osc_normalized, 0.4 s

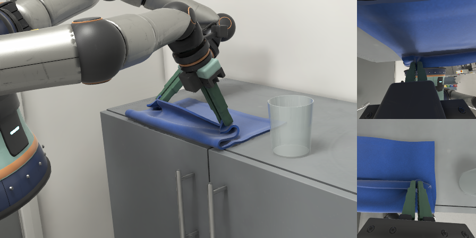R 474 225 838, 32 30 -90, 69 -72 0, 4. L 328 391 840, -59 -54 -60, 69 -73 -1, 4. Camera 529 -833 1165, -13 95 -29, 99 12 -7

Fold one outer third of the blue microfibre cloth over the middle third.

[-0.039, -0.033, 0.007, -0.018, 0.032, -0.007, 1.00, -0.035, -0.039, -0.001, -0.008, 0.004, 0.009, 1.00]
